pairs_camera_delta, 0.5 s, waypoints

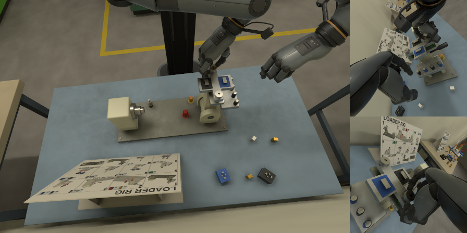R 127 -165 597, 5 39 92, -86 48 -15, 17, tips 17 23 107, 26 69 109, 6 44 74, -13 40 66. L 298 -127 514, 6 40 92, 94 -34 9, 21, tips 17 -20 123, 26 -73 125, 6 -43 75, -13 -40 66. Base. Camera 752, -5 -39 -92

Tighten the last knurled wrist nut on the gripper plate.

R: position x=-4 y=-8 z=-20 rotation rx=-0.1 ry=-0.4 rz=-0.9 grip=-1 thumb thumb_x=+0 thumb_y=+0 thumb_z=+0 index index_x=+0 index_y=+0 index_z=+0 middle middle_x=+0 middle_y=+0 middle_z=+0 ring ring_x=+0 ring_y=+0 ring_z=+1 | L: position x=+0 y=+0 z=+0 grip=-1 thumb thumb_x=+0 thumb_y=+0 thumb_z=+0 index index_x=+0 index_y=+0 index_z=+0 middle middle_x=+0 middle_y=+0 middle_z=-1 ring ring_x=+0 ring_y=+0 ring_z=+0 | base forward=+0 left=+0 turn_left=+0.0
